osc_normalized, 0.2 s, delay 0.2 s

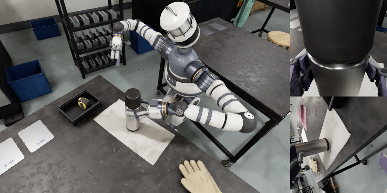R 365 -213 1018, 45 69 -57, -32 -48 -82, 120. L 453 149 1016, 68 -68 -29, -71 -71 0, 72. Camera 704 620 1683, -38 -56 -74, -85 53 4

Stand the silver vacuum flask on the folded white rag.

[0.000, 0.000, 0.000, 0.000, 0.000, 0.000, -1.00, 0.002, 0.000, -0.005, 0.000, 0.000, 0.000, -0.87]
